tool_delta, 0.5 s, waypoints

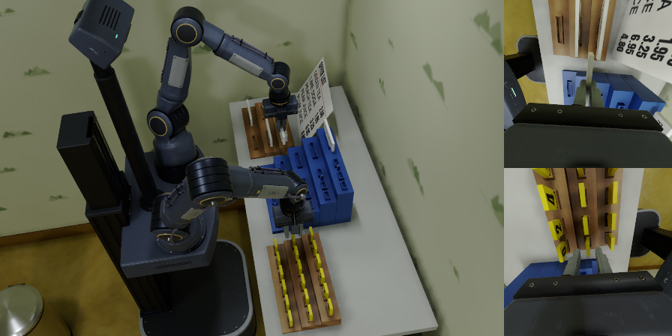R 22 1267 832, 0 100 0, -99 0 -13, 29. L 3 1204 1221, 0 100 0, 99 0 13, 7. Base. Camera 1370, -6 75 65, 100 8 0

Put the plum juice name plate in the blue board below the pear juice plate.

R500500500 L417578464499500500493 B500500500
